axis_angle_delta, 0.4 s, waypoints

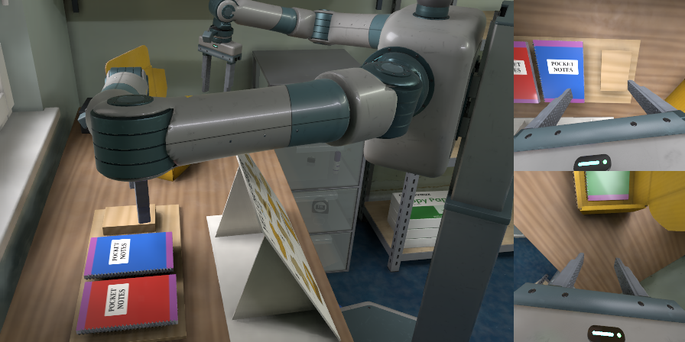R 680 -230 910, 10 1 -99, 99 -11 10, 70. L 538 340 882, 1 -1 -100, 72 -70 1, 128. Base. Camera -84 1063 1492, 37 -78 -50, -90 -44 3

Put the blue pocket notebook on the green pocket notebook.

right position: 0.0 0.0 0.0
left position: -4.6 9.2 -2.9; rotation: 0.02 0.01 -1.00 9.9
base: 0.0 0.0 0.0
